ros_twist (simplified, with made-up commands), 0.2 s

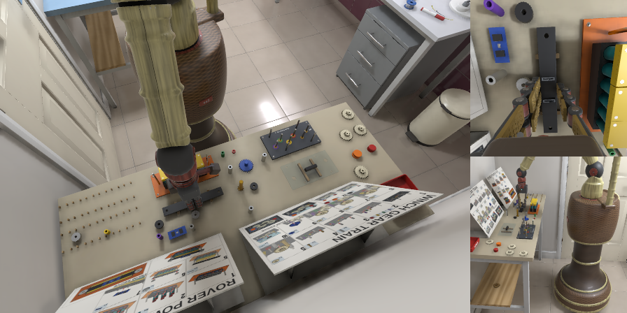R 540 -252 30, 0 0 -100, -98 22 0, 27. Base. Camera 812 -298 774, -38 29 -88, 57 82 2

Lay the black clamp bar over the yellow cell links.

twist: {linear: {x: 0.002, y: -0.003, z: 0.125}, angular: {x: 0.00, y: 0.00, z: 0.00}}
gripper: {position: 0.000}
cmd_vel: {linear: {x: 0.000, y: 0.000}, angular: {z: 0.00}}
